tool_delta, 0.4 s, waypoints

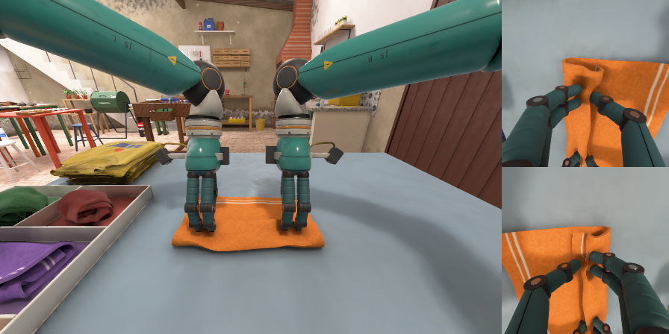R 71 220 260, 0 96 -28, -1 -28 -96, 12, tips 0 -15 145, 12 14 147, -12 14 146. L -80 221 259, 0 96 -30, 1 30 96, 12, tips 0 15 145, 12 -14 146, -12 -14 147. Base. Head 0 24. Camera 251, 0 41 91, 100 0 0

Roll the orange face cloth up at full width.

R500493499519500500509t500495500i500505500m500505500 L500507498479500499509t500505500i500495500m500495500 B500500500
